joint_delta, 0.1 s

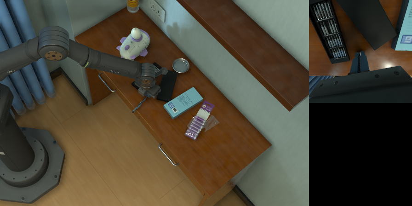R joints 79 66 55 6 55 -50, 174 -701 16, 10 -6 -99, -54 -84 -1, 4. Camera -712 -754 1701, 45 1 -89, 11 -99 4

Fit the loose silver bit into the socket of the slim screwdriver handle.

R501499503500498498502
